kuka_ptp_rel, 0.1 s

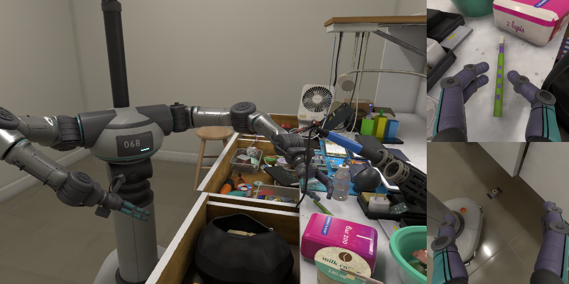R joints 122 41 34 118 1 -27 -22, 283 -57 714, -8 78 -62, 98 18 10, 83, tips 0 -50 96, 8 49 97, -8 49 97. L joints 100 47 68 58 109 17 -108, 574 301 797, 89 -18 -42, -28 -94 -19, 18, tips 0 15 96, 8 -14 97, -8 -14 97. Torso joints 92. Camera 978 -223 1137, -82 47 -32, 50 87 0

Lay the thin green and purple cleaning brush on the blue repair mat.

L: PTP_REL {A1 -1.06, A2 -1.32, A3 1.61, A4 -2.24, A5 0.75, A6 0.89, A7 -3.20}
L: GRIP(18.2)
